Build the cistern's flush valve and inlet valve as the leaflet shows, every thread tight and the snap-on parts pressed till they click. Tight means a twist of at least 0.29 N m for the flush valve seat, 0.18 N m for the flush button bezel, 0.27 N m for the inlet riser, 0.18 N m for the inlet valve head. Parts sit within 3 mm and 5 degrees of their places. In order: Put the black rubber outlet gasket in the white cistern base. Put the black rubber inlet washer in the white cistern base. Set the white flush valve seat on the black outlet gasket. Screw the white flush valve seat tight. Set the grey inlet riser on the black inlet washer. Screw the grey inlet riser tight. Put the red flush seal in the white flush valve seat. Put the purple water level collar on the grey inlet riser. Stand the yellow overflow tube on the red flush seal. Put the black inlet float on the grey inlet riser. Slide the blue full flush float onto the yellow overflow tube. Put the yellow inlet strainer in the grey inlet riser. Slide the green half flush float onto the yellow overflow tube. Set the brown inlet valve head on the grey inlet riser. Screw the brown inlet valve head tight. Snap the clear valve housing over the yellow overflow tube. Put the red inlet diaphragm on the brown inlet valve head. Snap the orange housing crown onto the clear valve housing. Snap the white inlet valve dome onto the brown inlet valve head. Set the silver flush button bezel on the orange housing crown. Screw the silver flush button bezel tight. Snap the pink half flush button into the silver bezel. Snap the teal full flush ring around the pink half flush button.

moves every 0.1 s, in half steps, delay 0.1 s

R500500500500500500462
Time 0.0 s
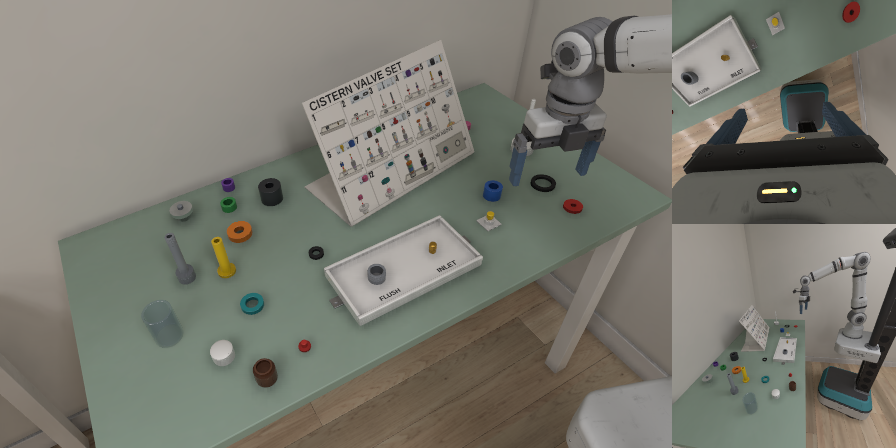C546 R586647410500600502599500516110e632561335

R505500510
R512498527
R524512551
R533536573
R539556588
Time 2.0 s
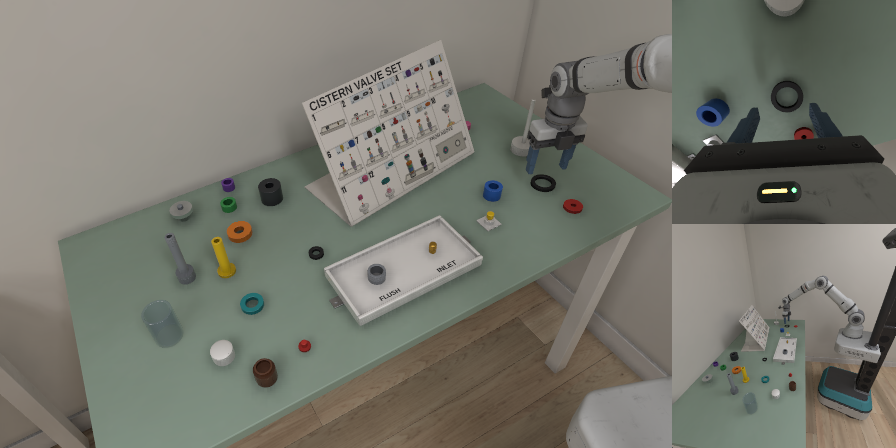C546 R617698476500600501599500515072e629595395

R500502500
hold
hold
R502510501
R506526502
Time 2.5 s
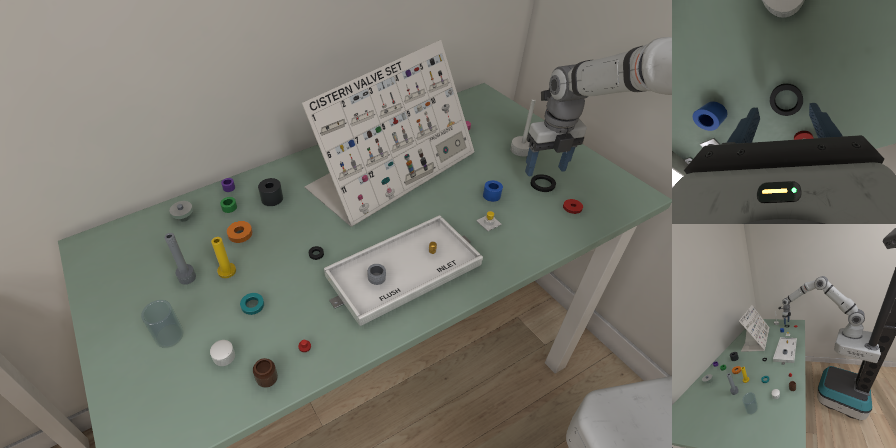C546 R617699476500600502599500515072e629596396

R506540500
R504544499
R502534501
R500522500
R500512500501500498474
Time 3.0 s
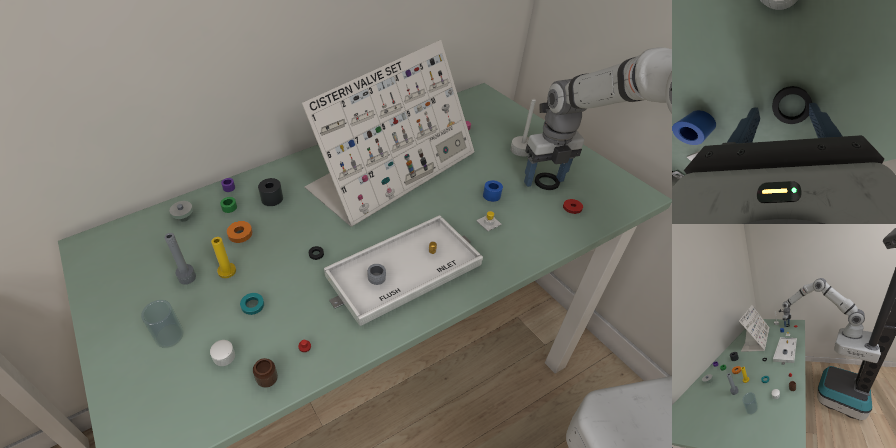C546 R618707477500600502599500515071e629599399

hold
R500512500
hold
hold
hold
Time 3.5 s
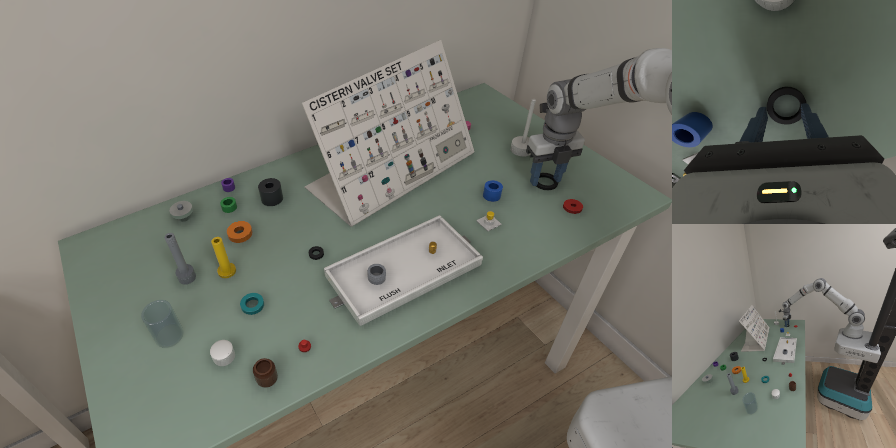C546 R619707477502600502599498515047e629600399

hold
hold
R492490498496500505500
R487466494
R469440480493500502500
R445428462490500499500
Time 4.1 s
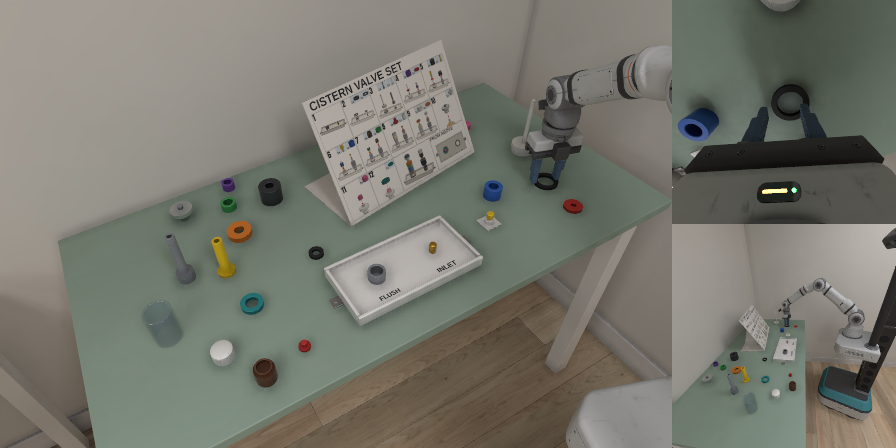C546 R617703476501600500599499515045e629599398

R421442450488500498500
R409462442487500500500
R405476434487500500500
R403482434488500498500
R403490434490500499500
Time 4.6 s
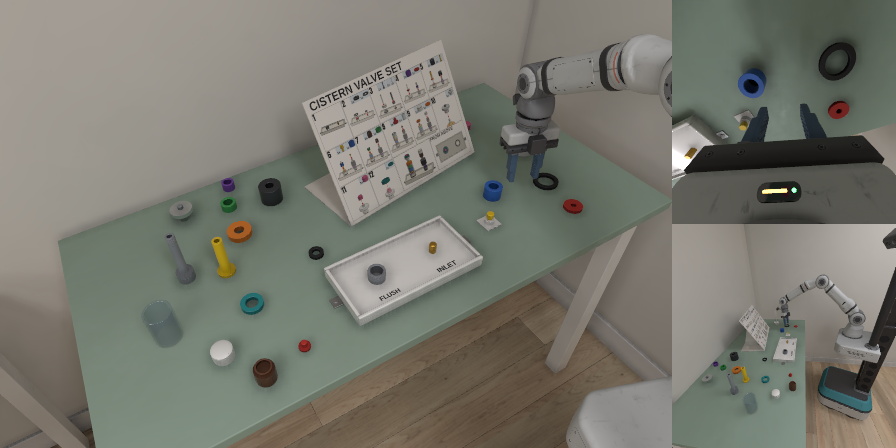C546 R596691462502599490599500516045e620592391

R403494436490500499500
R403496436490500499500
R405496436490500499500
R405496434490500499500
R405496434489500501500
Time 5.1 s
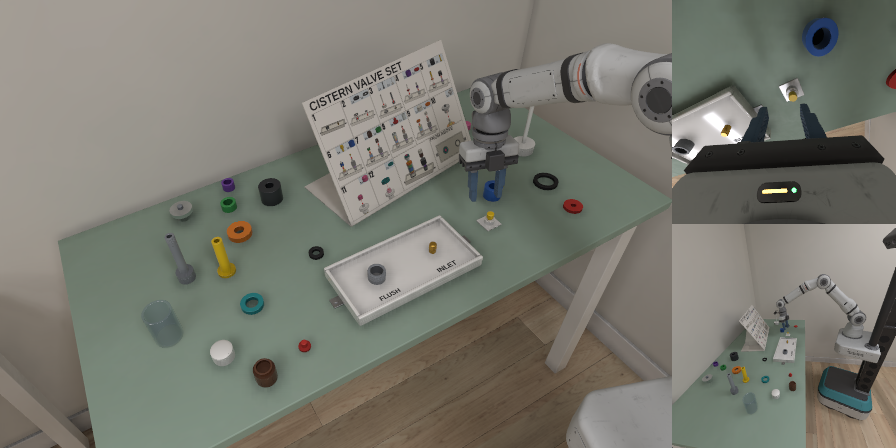C546 R571690445504598482599499516045e608591385

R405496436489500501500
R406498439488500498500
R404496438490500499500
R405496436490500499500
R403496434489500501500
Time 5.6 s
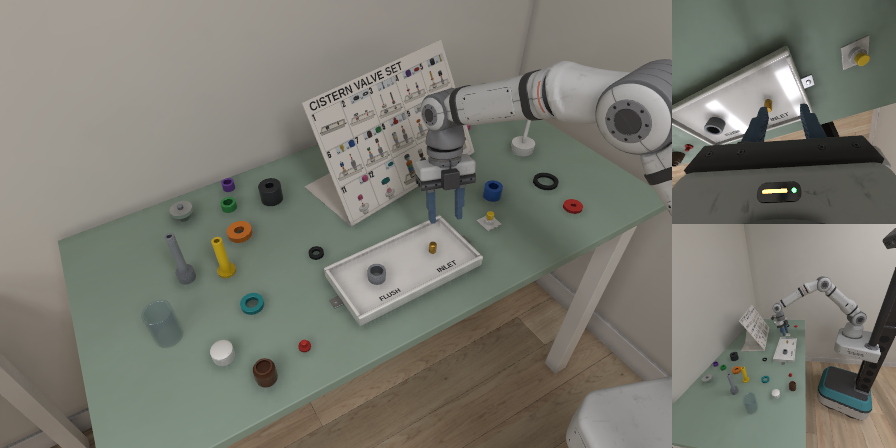C546 R547689429505596473599499515045e596593380

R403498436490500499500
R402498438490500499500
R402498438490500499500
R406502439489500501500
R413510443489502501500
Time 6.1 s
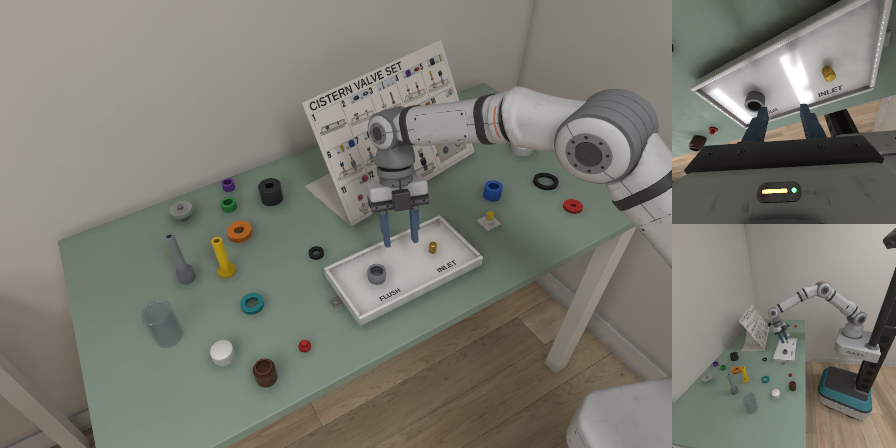C546 R522688413506593465599499516045e583601376

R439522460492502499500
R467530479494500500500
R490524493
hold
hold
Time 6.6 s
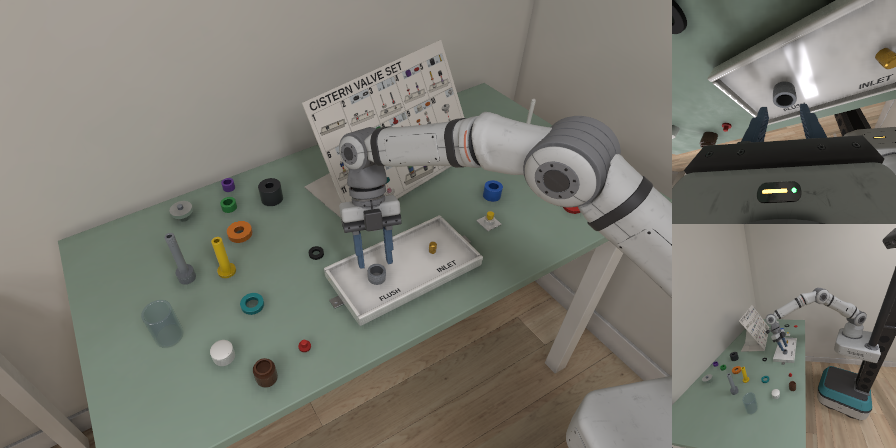C546 R511693406506591460599500516045e574609375

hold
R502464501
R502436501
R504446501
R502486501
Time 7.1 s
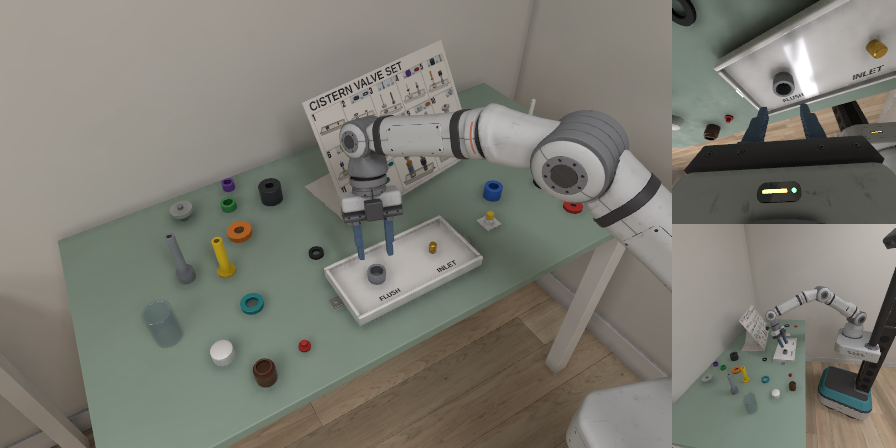C546 R512685406506591460599500515045e575607374

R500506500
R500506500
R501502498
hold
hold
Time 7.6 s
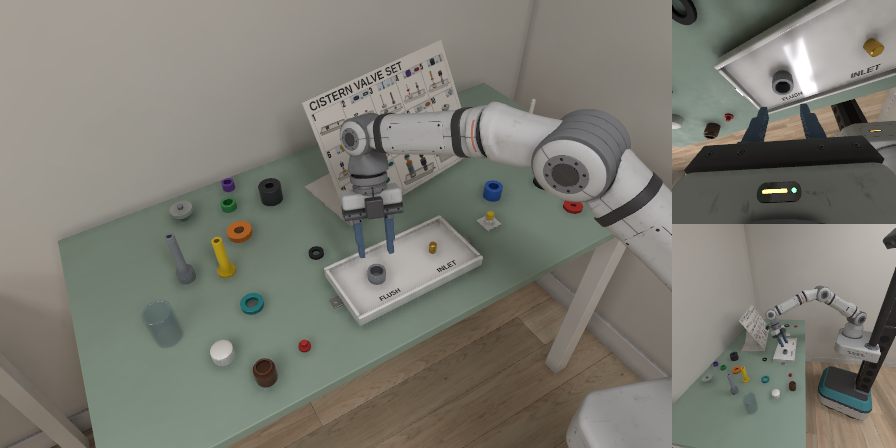C546 R512686406506591460599500515045e576606374

hold
R500500500500500500519
hold
hold
hold
hold
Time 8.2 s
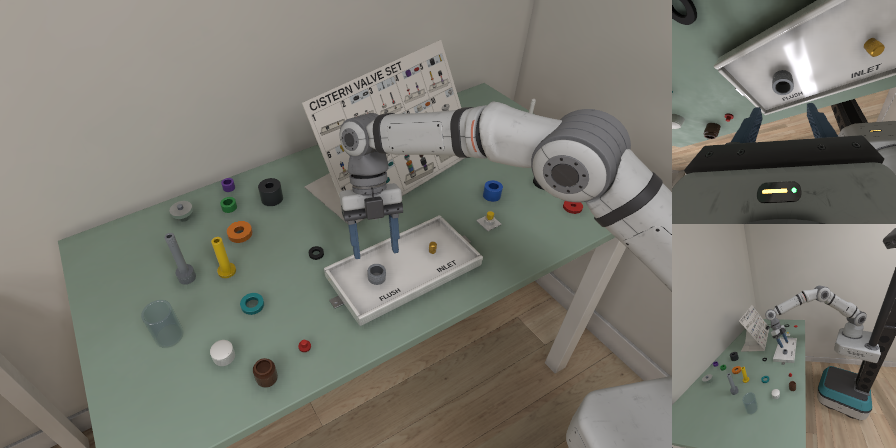C546 R512686406506591460599500515064e576606374

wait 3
R517488512502500501508
R538480525506498500500
R568484544510496501500
R589498555510496501500
R598508567510496501500
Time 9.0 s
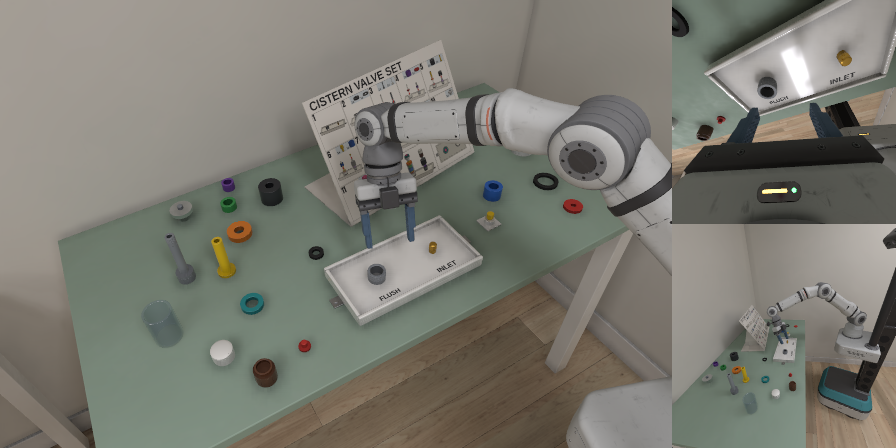C546 R521683412506593464599500517072e580602374

R602510570510496501500
R600512567510496501500
R603512566512496502500
R601512565512494502500
R601512565510494501500
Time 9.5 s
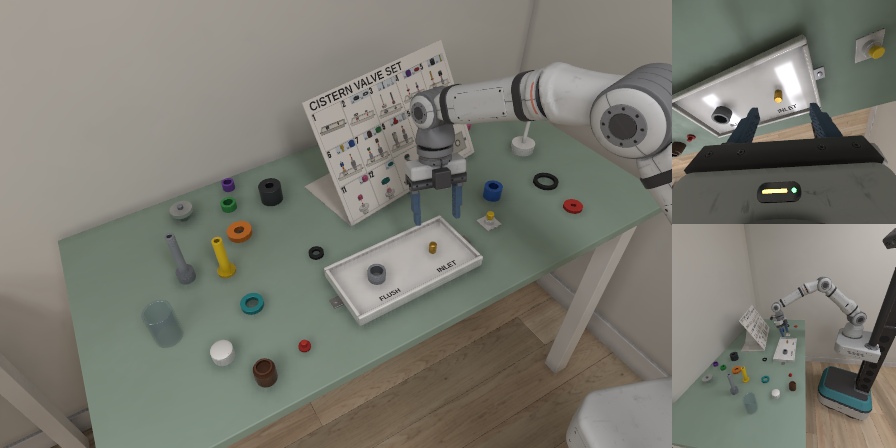C546 R547686429505596473598500520072e594594379

R600514567510496501500
R602514568512496502500
R601512565512496502500
R602514564510496501500
R601512565510496501500
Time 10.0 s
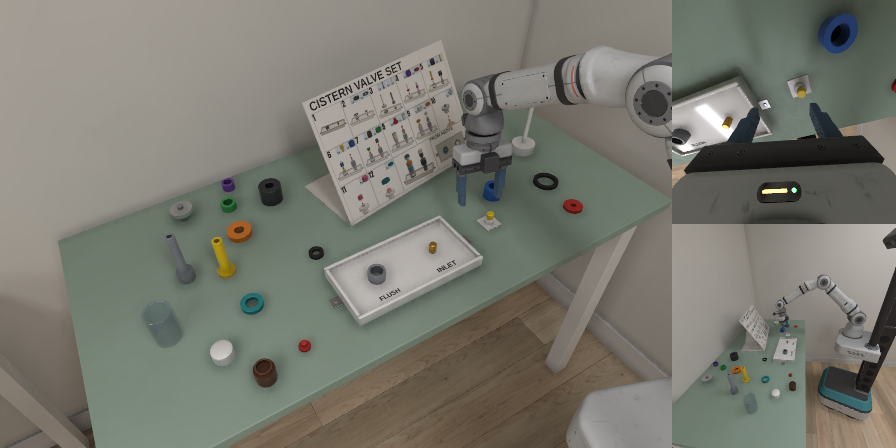C546 R573690446504598482597500524072e606591384

R601512565512496502500
R599512565512496502500
R599512565510496501500
R600514567510496501500
R598516567511496504500
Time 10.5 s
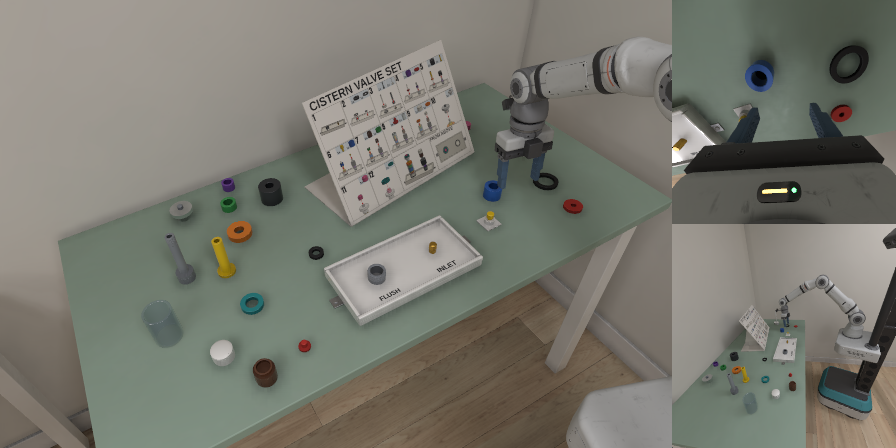C546 R598693463503600491596500528072e618592390

R595524564513496504500
R588534559511496504500
R564542543510496501500
R536540524508496501500
R512524508
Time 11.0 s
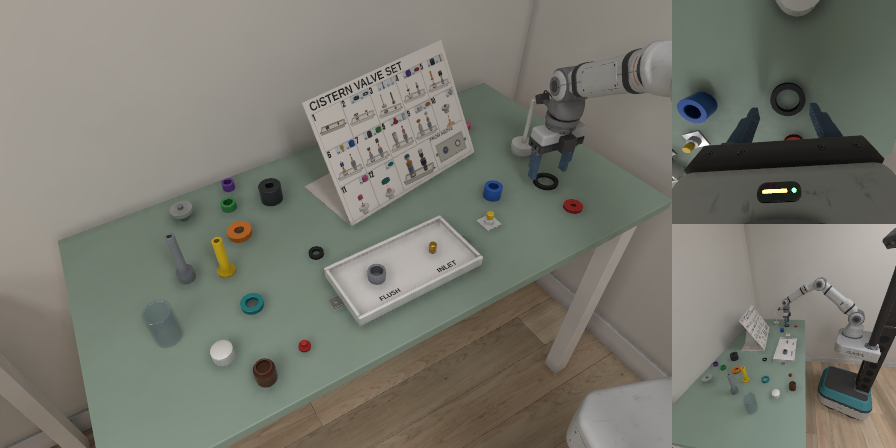C546 R619702478500600500595500531072e629598398

R504508501
hold
hold
R497514501
R497526501
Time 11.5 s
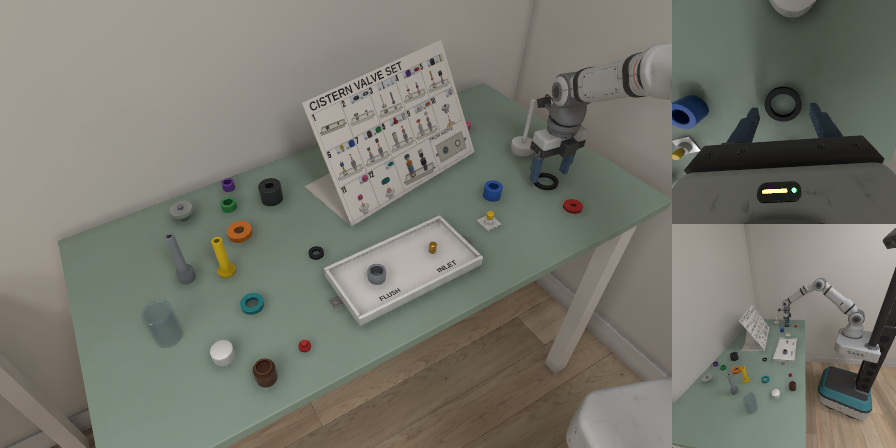C546 R620704478500600501595500532072e630599399

R497528501
R500516500
hold
hold
hold
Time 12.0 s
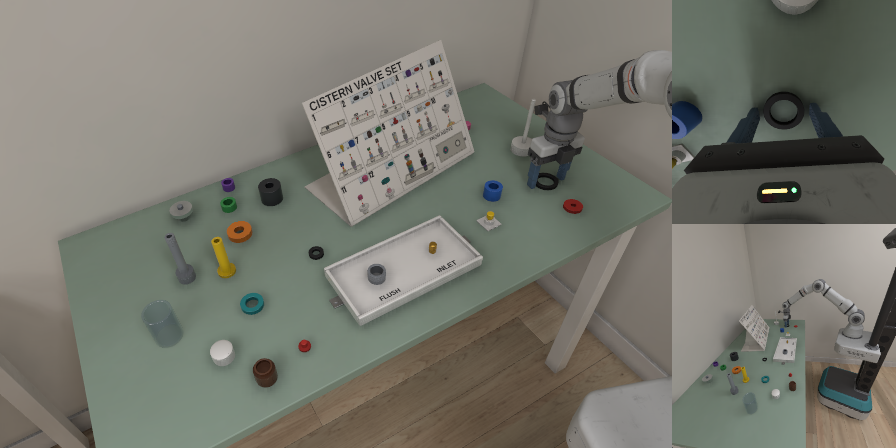C546 R620709478500600501595499532072e630601401

R500500500500500500473
hold
hold
hold
hold
hold
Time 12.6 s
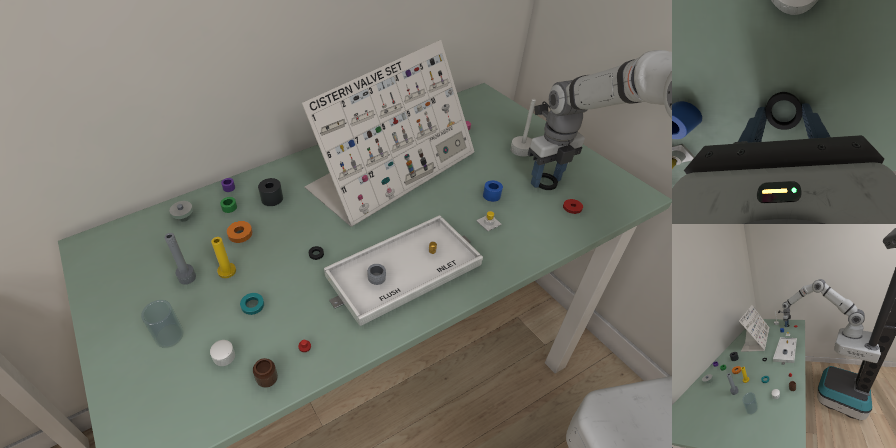C546 R620709478500600501595500532048e630601401

hold
hold
R499476497
R492452493498500499500
R469432478494500498500
R443432461490500497500
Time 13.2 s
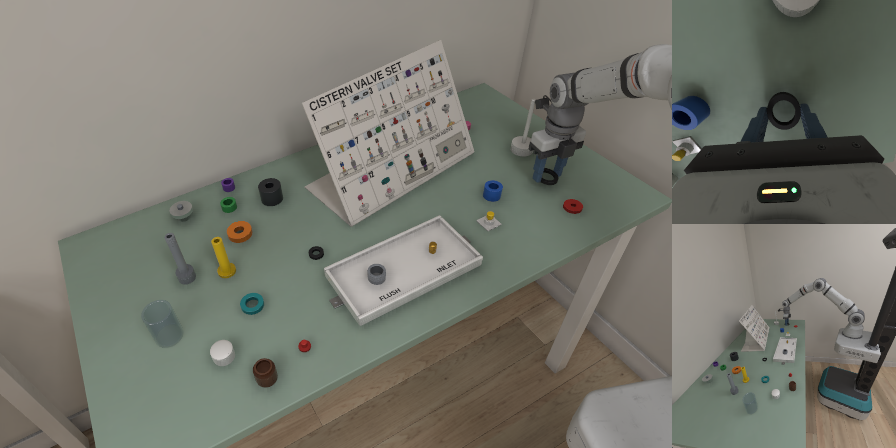C546 R619702477500600500595500532046e630599399

R420446448489500496500
R410462440489500496500
R405478436489500496500
R403486436489500496500
R403492434489500496500
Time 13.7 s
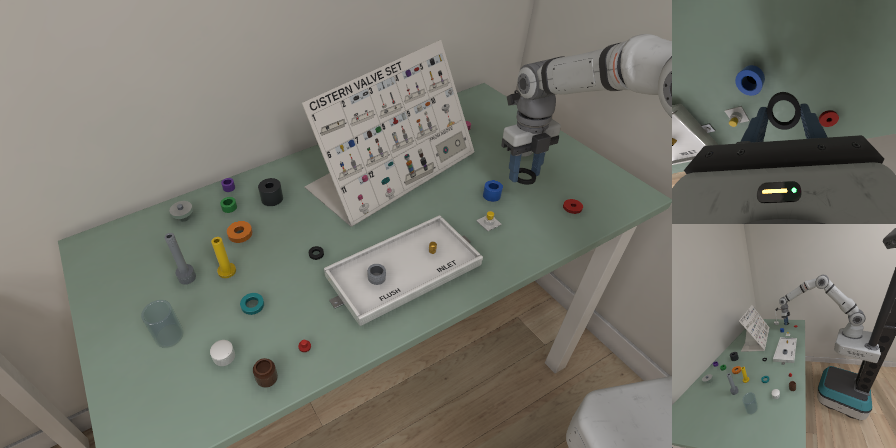C546 R598692463504600491595499532047e620592391

R403496436488500498500
R403498436490500499500
R403498434490500497500
R403496434490500497500
R403498436490500499500
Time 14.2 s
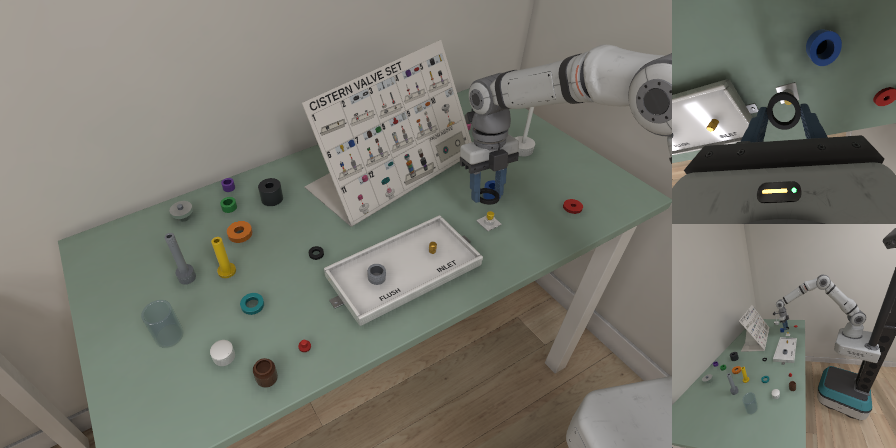C546 R573691446507598482595499532047e608591385

R402498438490500499500
R402498438489500496500
R401498435489500496500
R403498436490500497500
R403496436490500499500
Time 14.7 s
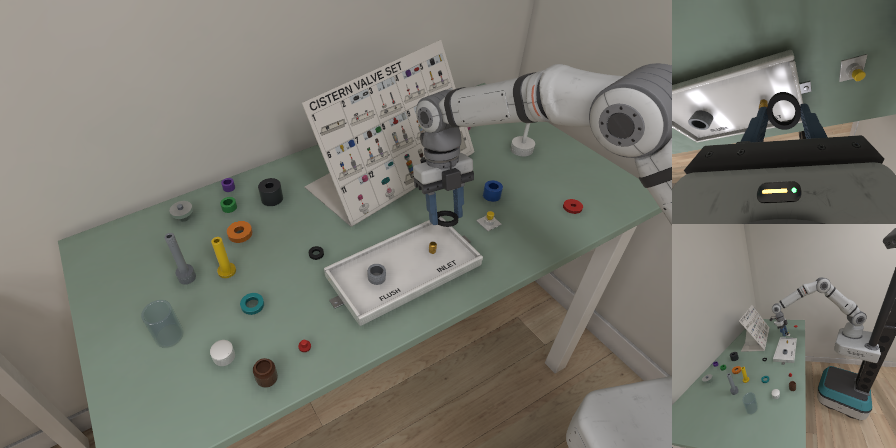C546 R548690430510596474595499532047e595595381

R402496438490500499500
R403498436490500499500
R403500434490500497500
R405502434490500497500
R412512441490500497500
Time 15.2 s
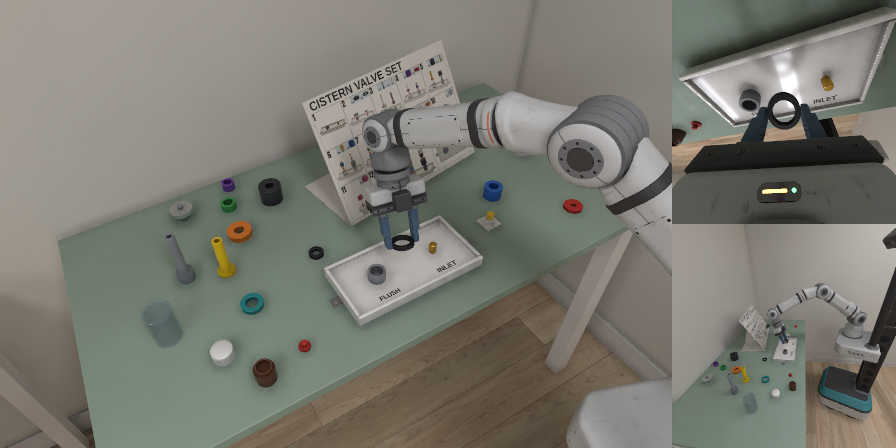C546 R523690414512593466595499532047e581603376

R437524459492500499500
R467530477494500500500
R490522493
hold
hold
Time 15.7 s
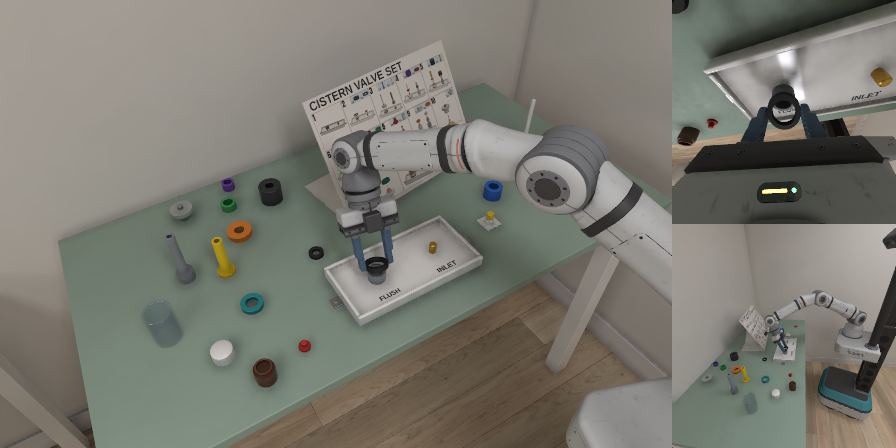C546 R512695406513591461595500532047e572613375

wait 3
R499500502
R499502504
R499506504
R501506503
R502506501
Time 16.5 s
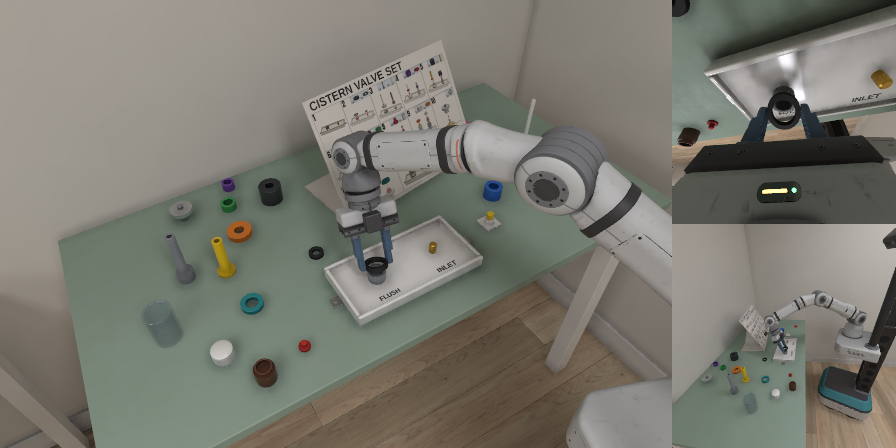C546 R511695407513591461595500532047e572613375

hold
hold
hold
R500500500500500500518
hold
hold
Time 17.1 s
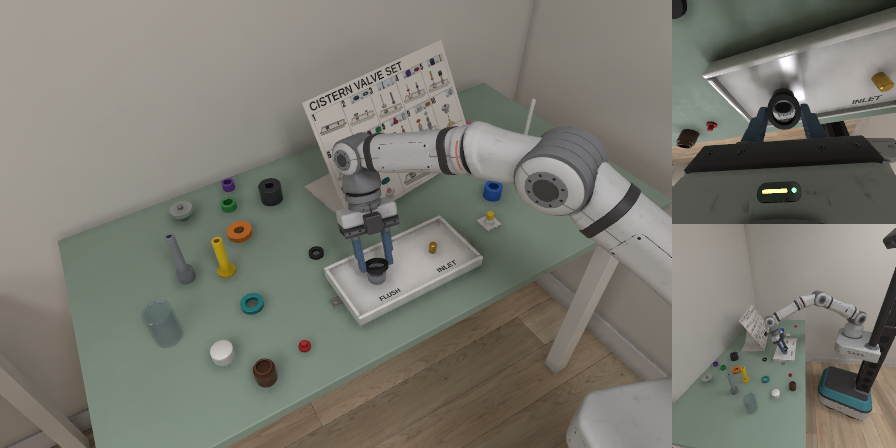C546 R512696407513591461595500532047e572614376

hold
hold
hold
hold
hold
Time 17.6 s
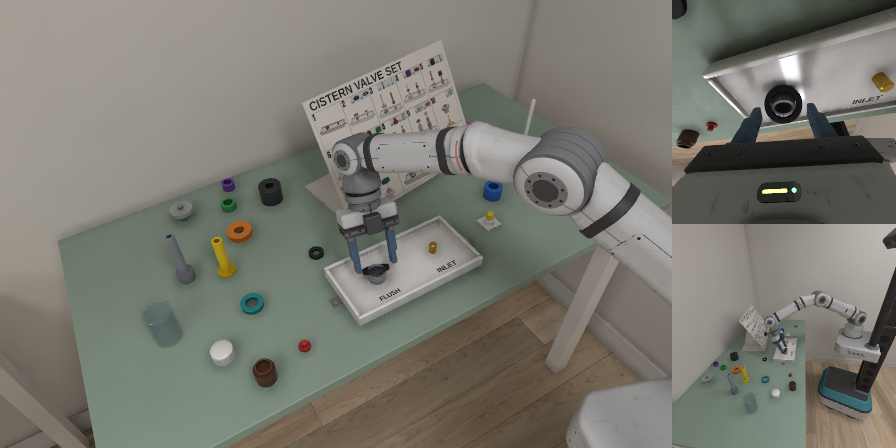C546 R512696407513591461595500532065e572614376

R500508500
R500516500
R500522500
R500518500
R501512498
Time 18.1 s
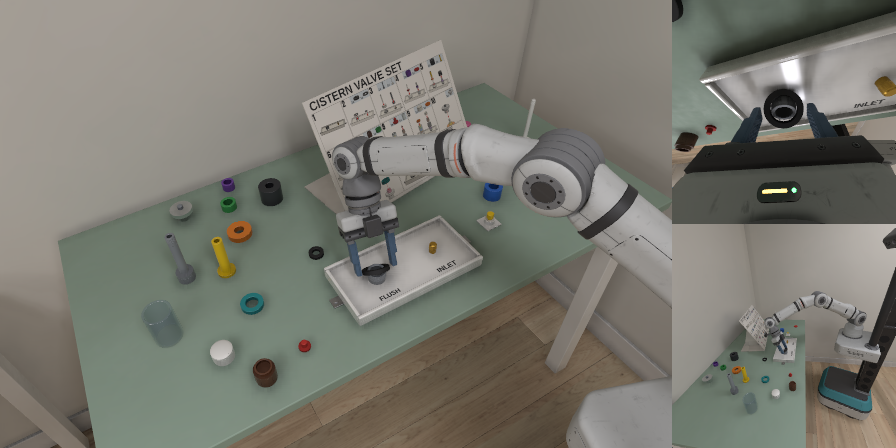C546 R512699407513591461595500532065e571615376

hold
hold
R500498500500500500487
hold
hold
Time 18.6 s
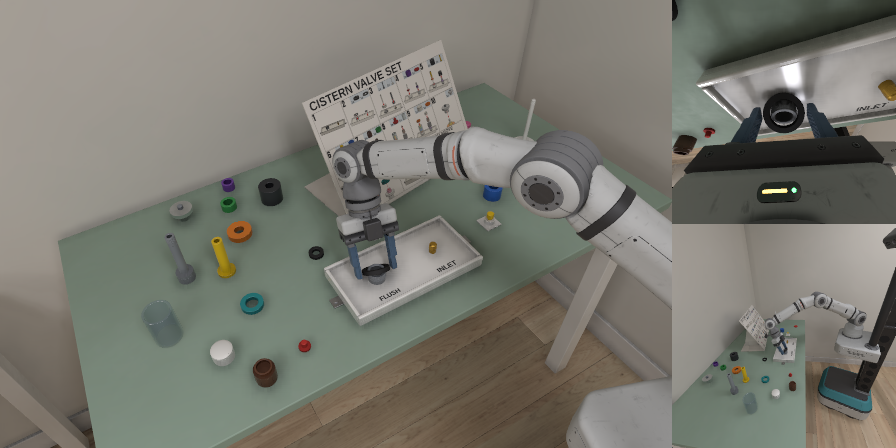C546 R512700407513591461595500532065e571615376

hold
hold
hold
R500500500502500501500
R501498498515500505500
R501496496531500510500
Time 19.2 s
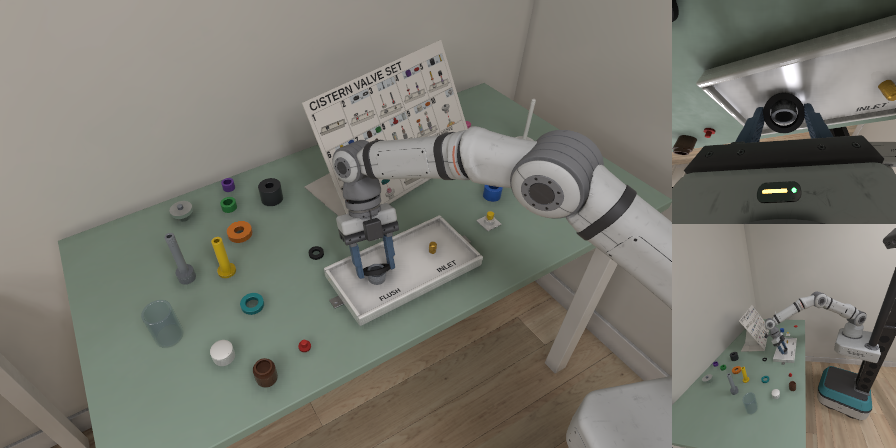C546 R512700407513592462595500532056e571615376

R502494494538500512500
R502496494540500513500
R501496496538500512500
R499498496536500511500
R501504498523500507500
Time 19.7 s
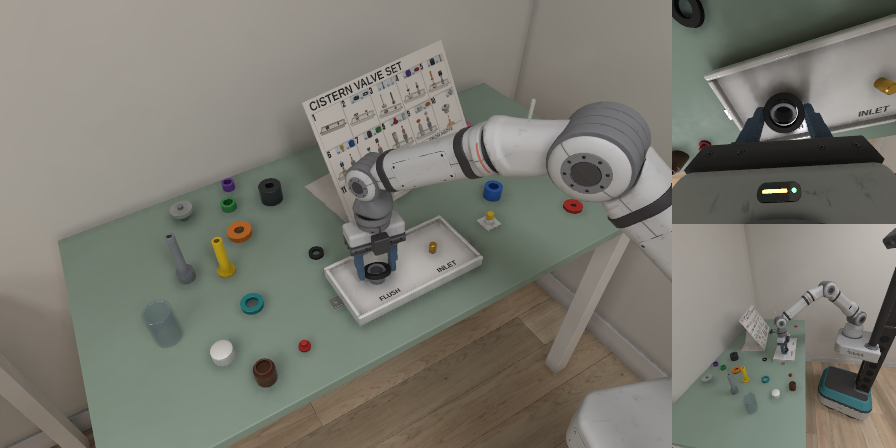C546 R512701406502600495595500532056e576598365

R501512498
R500516500
R499518502498500499514
R499510502500500500513
hold
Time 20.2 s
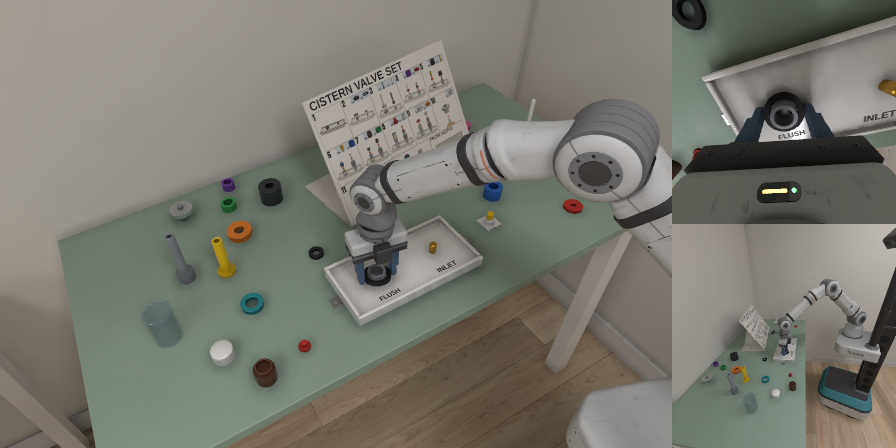C546 R512704406500600501595499532063e576596363

hold
hold
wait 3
R500480500
R500456500
R500426500
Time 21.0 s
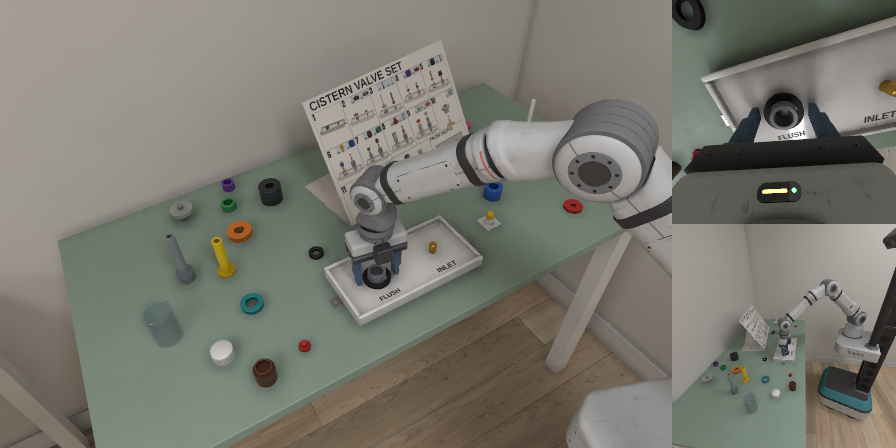C546 R512703406500600501595499532069e577596363

R500412500
R500422500
R501446498
R501474498
hold
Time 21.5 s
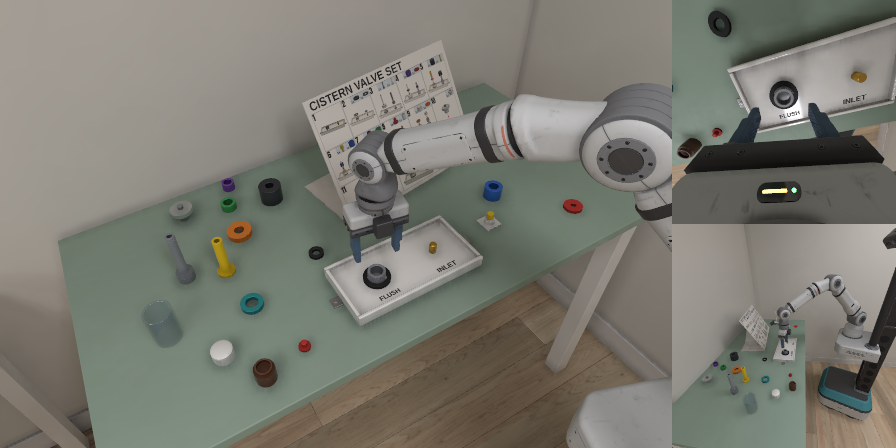C546 R512685406500600502595500532069e582589359

hold
R500500500
hold
B500500505
B500500513
B500500526
R499498497 B500500540
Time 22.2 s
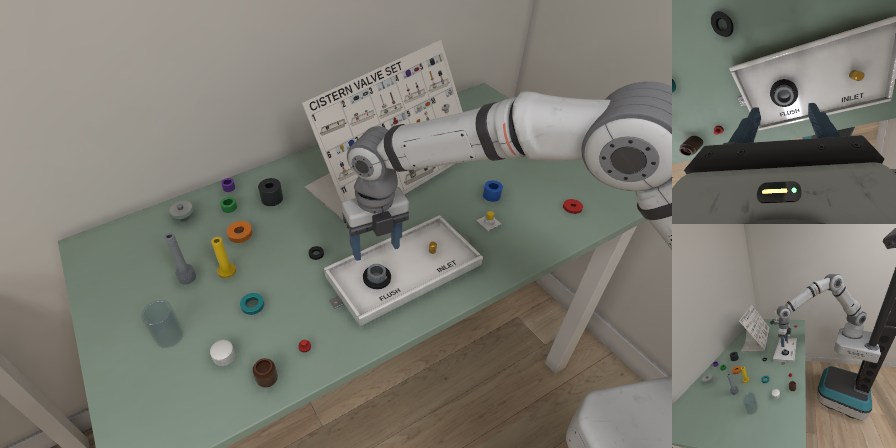C546 R511684405500600501595499532069e582589359

B501501553
R499500497 B501501566
B502502577
R499500497 B502503589
R499500497 B503504597
